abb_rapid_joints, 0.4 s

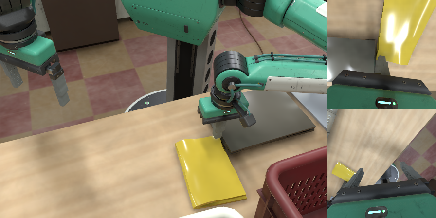R joints 93 18 -68 82 -90 113 -115, 620 -51 271, 0 0 -100, 0 -100 0, 110. L joints 77 68 -83 137 82 -90 108, 394 276 57, 1 0 -100, 64 -77 0, 0. Torso joints 507. Camera 922 370 697, -62 -30 -73, -43 90 0
T_ROB_R: MoveAbsJ [93.2,17.5,-68.0,82.4,-90.1,113.2,-114.6], vmax, fine, tool0;
T_ROB_R: g_MoveTo 110.0;
T_ROB_L: MoveAbsJ [76.8,67.8,-83.3,136.8,82.1,-89.6,108.2], vmax, fine, tool0;
T_ROB_L: g_MoveTo 0.0;
Set_torso [507.3];

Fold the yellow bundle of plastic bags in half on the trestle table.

T_ROB_L: MoveAbsJ [75.2,67.5,-84.1,136.7,79.9,-88.4,108.6], vmax, fine, tool0;
T_ROB_L: g_MoveTo 0.4;
